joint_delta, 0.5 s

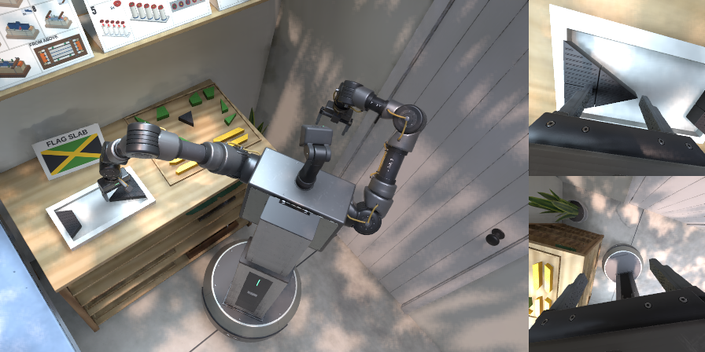R joints 139 3 -113 99 -61 45 -172, 456 -26 274, 0 0 -100, 0 -100 0, 110. L joints 40 143 -117 109 -23 21 119, -119 670 56, 0 0 -100, -87 49 0, 83. Torso joints 681. Base. Camera -751 62 1574, 54 5 -84, 35 -92 17

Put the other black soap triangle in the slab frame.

R501500499498500502498500 L462512510506521524508503 T499 B500500500
